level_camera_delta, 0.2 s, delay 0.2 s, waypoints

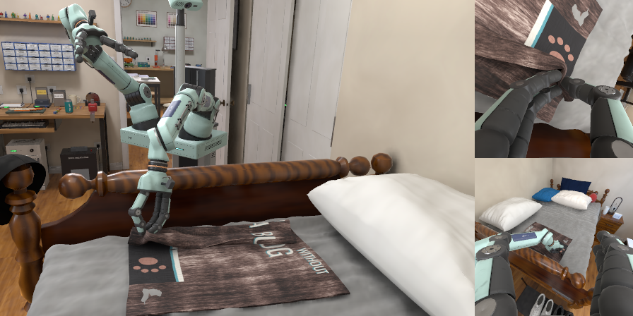R -428 76 1224, 63 39 -67, -73 0 -69, 152, tips 0 -92 177, 15 91 178, -15 91 178. L -239 568 954, -6 90 -43, -63 -37 -68, 0, tips 0 25 174, 15 5 174, -15 5 174. Camera 1526, 2 32 95, 100 -5 0

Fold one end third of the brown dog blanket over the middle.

R500501499500501500500t500500500i500499500m500500500 L500524483493488506500t500481492i500512493m500513493
